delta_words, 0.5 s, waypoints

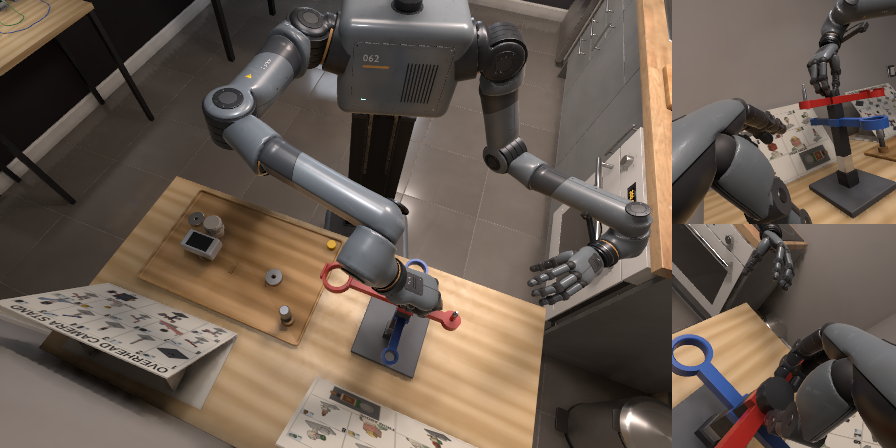R 155 688 228, 0 100 -3, 99 0 -16, 30, tips 15 24 123, 26 72 124, 6 69 123, -13 41 58. L 472 767 310, -74 67 -9, 47 61 64, 96, tips 17 13 122, 29 -106 123, 6 -107 125, -18 -107 121. Base. Camera 976, 1 86 51, 100 -1 0

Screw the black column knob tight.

R away 2 cw 44 tipright 1 close 15t505527492i499485497m500490497r500501499 L right 1 down 1 B500500500
